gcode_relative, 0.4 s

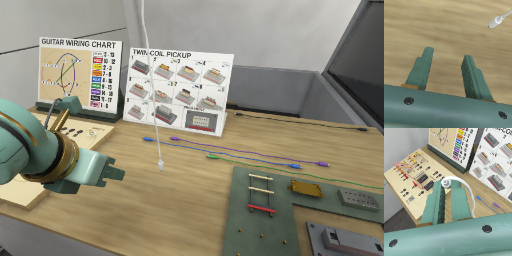R 505 -87 483, 87 20 -44, 23 -97 0, 10. L 500 -2 132, 42 -40 -81, -70 -71 0, 39. Base. Head -26 34. Camera 185 -39 421, 74 -36 -56, -44 -90 0

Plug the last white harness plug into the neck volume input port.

T1 G91 G1 X0.0 Y0.0 Z0.0 A0.0 B0.0 C0.0 S0.0
T2 G91 G1 X-15.0 Y-47.4 Z-28.6 A0.1 B0.1 C-7.5 S41.2
